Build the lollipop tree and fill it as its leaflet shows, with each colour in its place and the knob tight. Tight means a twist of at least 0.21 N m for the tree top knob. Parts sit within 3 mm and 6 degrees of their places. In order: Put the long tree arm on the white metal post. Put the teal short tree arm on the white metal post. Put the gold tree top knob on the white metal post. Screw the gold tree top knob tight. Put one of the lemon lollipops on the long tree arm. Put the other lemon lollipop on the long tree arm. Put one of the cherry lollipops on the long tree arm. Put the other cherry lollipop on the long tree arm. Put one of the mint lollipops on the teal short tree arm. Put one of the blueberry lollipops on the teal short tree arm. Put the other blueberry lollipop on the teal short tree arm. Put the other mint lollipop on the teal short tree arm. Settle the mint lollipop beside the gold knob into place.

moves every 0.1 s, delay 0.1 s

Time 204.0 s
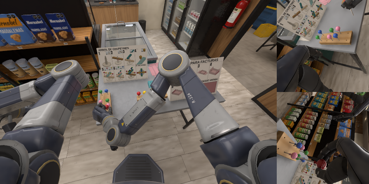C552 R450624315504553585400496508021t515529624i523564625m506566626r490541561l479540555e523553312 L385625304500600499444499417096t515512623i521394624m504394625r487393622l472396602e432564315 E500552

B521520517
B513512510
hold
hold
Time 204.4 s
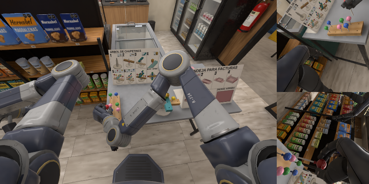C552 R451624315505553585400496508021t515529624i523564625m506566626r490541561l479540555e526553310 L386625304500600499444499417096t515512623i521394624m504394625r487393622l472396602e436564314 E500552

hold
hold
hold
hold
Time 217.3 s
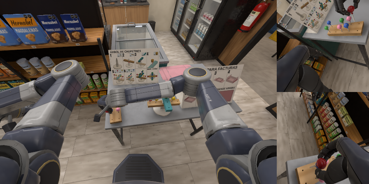C552 R450632316500600500418499558021t515528624i524564625m507563625r490540563l479539557e549570313 L385624305500600499444499417096t515512623i521394624m504394625r487393622l472396602e434564315 E500552

hold
hold
R510497502500502500500
R521494505500504500500
R532490507500505500500e527493498
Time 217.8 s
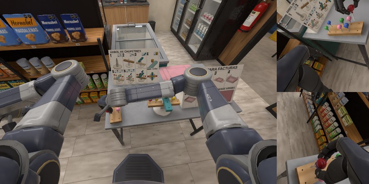C552 R451632317500600500419500558021t515528624i524564625m507563625r490540563l479539557e551570313 L385624305500600499444499417096t515512623i521394624m504394625r487393622l472396602e434564315 E500552

R540488509500507500500e535490496
R546486510500509500500e541490493
R549486511500509499500e544489490
R551486511500509499500e546491485
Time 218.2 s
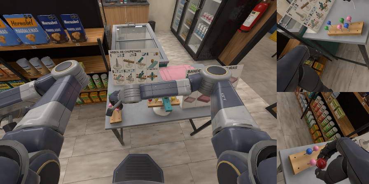C552 R467627321500600501426499567021t515528624i524564625m507563625r490540563l479539557e566567311 L385624305500600499444499417096t515512623i521394624m504394625r487393622l472396602e434564315 E500552

R552486510500509500500e545489481
R552486509500509500500e546488477
R552486510500509499500e544490474
R551484512500509499500e540487472
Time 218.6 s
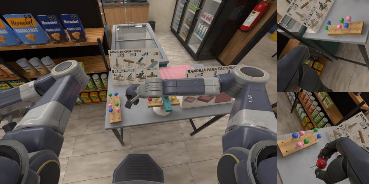C552 R490621325500600501435499576021t515528624i524564625m507563625r490540563l479539557e586562302 L385625305500600499444499417096t515512623i521394624m504394625r487393622l472396602e434564315 E500552

R550485512500509499500e537488470
R549483512500509500500e534487467 Le500499500
R549484511500509500500e529488466
R549485512500509500500e526489465
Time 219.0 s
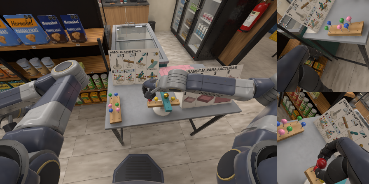C552 R512614331500600501446499584021t515528624i524564625m506563625r490540563l479539557e603557288 L385624305500600499444499417096t515512623i521394624m504394625r487393622l472396602e433564315 E500552

R549485512500509500500
R551487511500510499500
R551491510500509499500e517495466
R550503511500507500500e514504469
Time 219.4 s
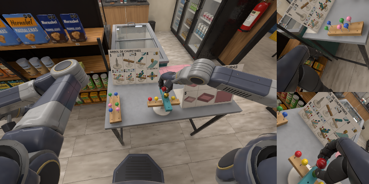C552 R533607336500600501459499591021t515528624i524564625m506563625r490540563l479539557e613553272 L385623305500600499444499417096t515512623i521394624m504394625r487393622l472396602e433563315 E500552

R548514512500505500500e512511472
R545525511500503499500e509517477
R540531510e505521483
R530536507e503521488
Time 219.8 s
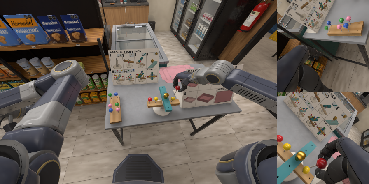C552 R555614341501600501467500594021t515528624i524564625m506563625r490540563l479539557e618557259 L385624305500600499444499417096t515512623i521394624m504394625r487393622l472396602e433564315 E500552

R519538503e501520493
R510531500
R504522499
R501512499
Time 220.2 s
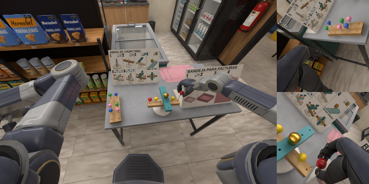C552 R564629343501600501467500594021t515528624i524564625m506563625r490540563l479539557e619566255 L385624305500600499444499417096t515512623i521394624m504394625r487393622l472396602e433563315 E500552

hold
hold
hold
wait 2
R498498500
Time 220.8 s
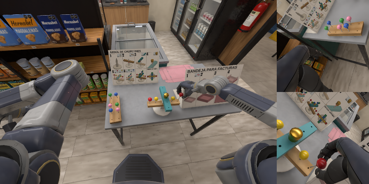C552 R565632343501600501467500594021t515528624i524564625m506563625r490540563l479539557e619568255 L385624305500600499444499417096t515512623i521394624m504394625r487393622l472396602e433563315 E500552

hold
hold
hold
R500500498
R500500497
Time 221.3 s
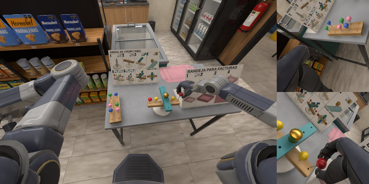C552 R564632343501600501467500594021t515528624i524564625m506563625r490540563l479539557e619568255 L385624305500600499444499417096t515512623i521394624m504394625r487393622l472396602e433563315 E500552

R500501497499500500500
R500503497
R500504497499500499500
R500505498
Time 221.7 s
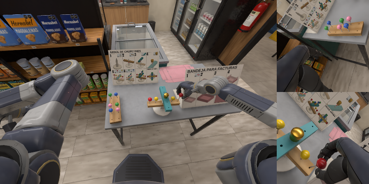C552 R564633343501600500467501594021t515528624i524564625m506563625r490540563l479539557e619568255 L385624305500600499444499417096t515512623i521394624m504394625r487393622l472396602e433563315 E500552

R499503498
hold
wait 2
R500500500
R500501502
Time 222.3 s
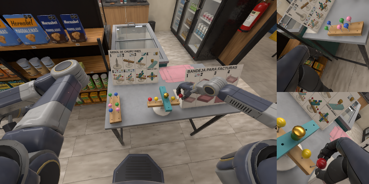C552 R564634342502600499467501594021t515528624i524564625m506563625r490540563l479539557e618569255 L385624305500600499444499417096t515512623i521394624m504394625r487393622l472396602e433563315 E500552

R501503502
R501503501
hold
hold
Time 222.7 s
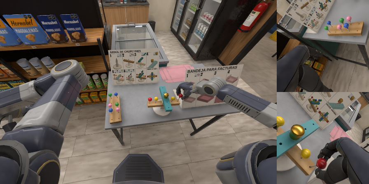C552 R565635343502600499467501594021t515528624i524564625m506563625r490540563l479539557e618570256 L385624305500600499444499417096t515512623i521394624m504394625r487393622l472396602e433563315 E500552

hold
R499500499
R499502499
R499504499
R499506499
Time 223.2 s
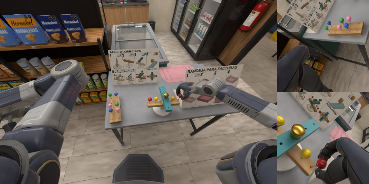C552 R565636343502600499467501594021t515528624i524564625m506563625r490540563l479539557e618570256 L385624305500600499444499417096t515512623i521394624m504394625r487393622l472396602e433563315 E500552

R500508499
R500509498e499503502
R500507497
R500503497
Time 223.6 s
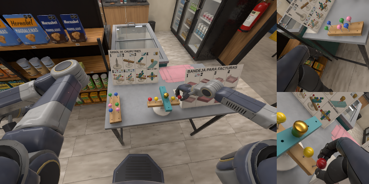C552 R565640343502600499467502594021t515528624i524564625m506563625r490540563l479539557e618572256 L385624305500600499444499417096t515512623i521394624m504394625r487393622l472396602e433563315 E500552

Rl500501499
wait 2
Rt500501500
Rt500499500l500499501
Rt500498500i500502500m500502500
Rt500497500i500503500m500503500
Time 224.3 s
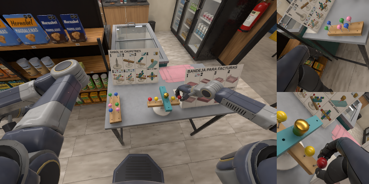C552 R565640343502600499467501594019t515529624i524564625m506562625r490540563l478539557e618572256 L385624305500600499444499417096t515512623i521394624m504394625r487393622l472396602e433563315 E500552

Rt500496500i500505500m500505500
Rt500495500i500505500m500508500r500500501
Rt500495500i500504500r500500502l501500501
Rt500498500i500503500l501500502
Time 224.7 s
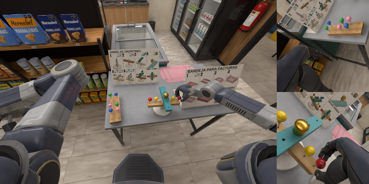C552 R565640343502600499467501594030t515524624i524569625m506569625r490540563l478539557e618572256 L385624305500600499444499417096t515512623i521394624m504394625r487393622l472396602e433563315 E500552

Rr500500502
Rl500500501
R500494499
R499485499
R496476499t500499501
